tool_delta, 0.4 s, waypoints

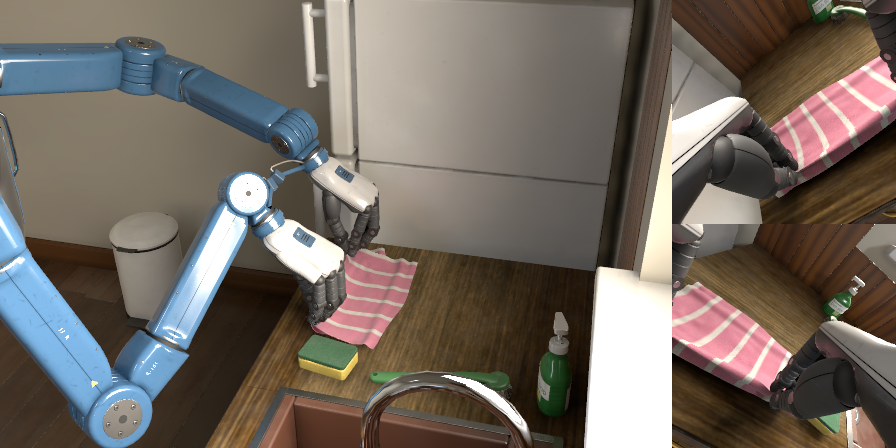R -71 955 1279, 1 100 1, 96 0 -29, 0, tips 22 57 178, 30 74 179, 6 71 178, -18 70 173, -39 73 156. L -7 956 1488, 0 100 1, -95 0 31, 0, tips 21 -56 178, 30 -71 178, 6 -71 178, -18 -70 172, -39 -73 155. Camera 1001, -2 52 86, 100 4 0

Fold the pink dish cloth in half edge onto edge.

R500485514501499500500t501519494i499488496m501497498r500500500l500500500 L501514514499501500500t502483494i499508498m499502499r500500500l500500500
